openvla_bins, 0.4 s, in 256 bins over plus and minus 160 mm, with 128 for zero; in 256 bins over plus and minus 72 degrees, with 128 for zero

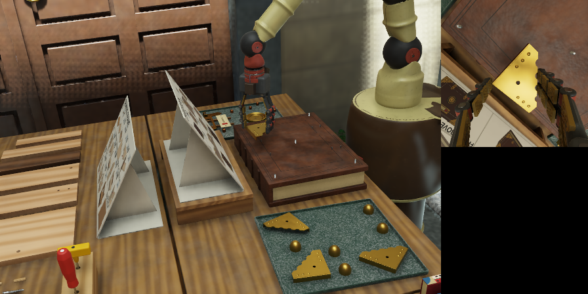R 122 -75 1653, 7 89 46, 89 15 -43, 79. Base. Camera 1720, -7 -88 -46

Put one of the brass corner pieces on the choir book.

111 112 161 128 135 131 141 128 128 128
